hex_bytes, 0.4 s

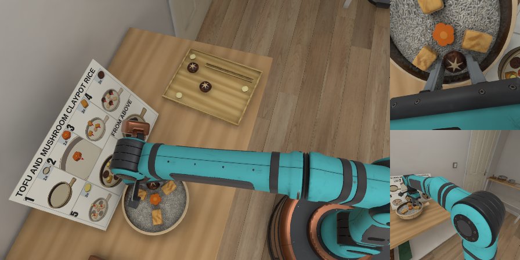R -195 830 199, 0 100 0, -100 0 -9, 42. Camera 898, -7 91 40, 100 8 0

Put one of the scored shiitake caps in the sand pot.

7ED7FA810800800800A52
